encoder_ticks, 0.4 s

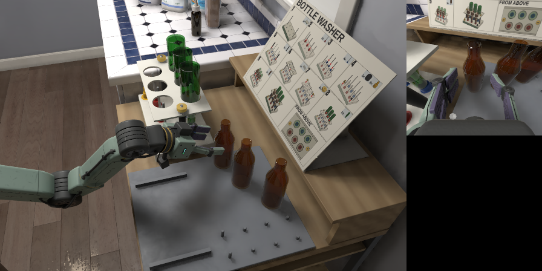R joints -20 40 33 111 7 -92 -28, 895 7 924, 84 23 -50, 26 -97 0, 69. Torso joints 621. Base. Camera 689 -602 1582, 21 68 -70, 96 -28 1
1817,2507,2418,3311,2123,1001,1733,69,621,0,0,2048

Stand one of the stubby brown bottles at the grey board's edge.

1817,2508,2415,3275,2121,1037,1730,69,621,0,0,2048
